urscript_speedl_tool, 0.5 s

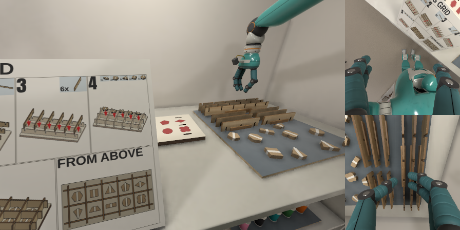R 331 128 570, 0 100 -1, -29 1 96, 20, tips 0 -18 146, 12 19 147, -12 19 147. L -273 -187 -41, 0 100 0, 70 0 72, 126, tips 0 75 145, 12 -74 147, -12 -74 147. Base. Head -46 25. Camera 267, 0 42 91, 100 0 0

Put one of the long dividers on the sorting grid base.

speedl(in_tool([-0.013, 0.007, 0.082, 0.00, 0.00, 0.04]), a=5) # right
rq_move(233) # right
set_thumb([0.000, 0.004, -0.002]) # right
set_index([0.000, -0.005, -0.001]) # right
set_middle([0.000, -0.005, -0.001]) # right
speedl(in_tool([0.000, 0.000, 0.000, 0.00, 0.00, 0.00]), a=5) # left
rq_move(0) # left
set_thumb([0.000, 0.000, 0.000]) # left
set_index([0.000, 0.000, 0.000]) # left
set_middle([0.000, 0.000, 0.000]) # left
set_base([0.000, 0.000, 0.000])
set_head([0.00, 0.00])
